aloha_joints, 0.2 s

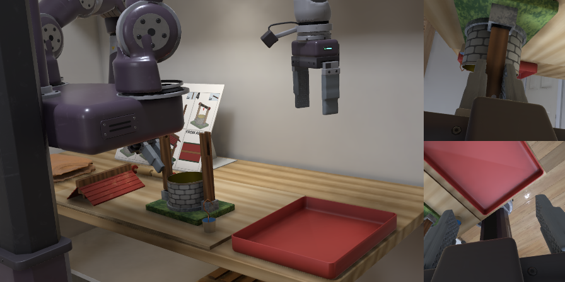R joints 36 14 13 122 0 31 -6, 312 -371 294, 0 0 -100, -49 -87 0, 94. L joints 12 57 22 114 87 46 -17, 316 80 114, -4 -74 -67, 100 -5 -1, 21. Torso joints 830. Base. Camera -570 -891 460, 72 65 -22, 66 -75 -7
[0.208, 0.992, 0.386, 1.984, 1.513, 0.797, -0.293, 0.22, 0.626, 0.242, 0.229, 2.133, -0.006, 0.537, -0.109, 1.00, 0.830, 0.000, 0.000, 0.000]

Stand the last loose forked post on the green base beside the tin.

[0.208, 1.005, 0.389, 1.972, 1.519, 0.796, -0.300, 0.00, 0.626, 0.242, 0.229, 2.133, -0.007, 0.537, -0.109, 1.00, 0.830, 0.000, 0.000, 0.000]
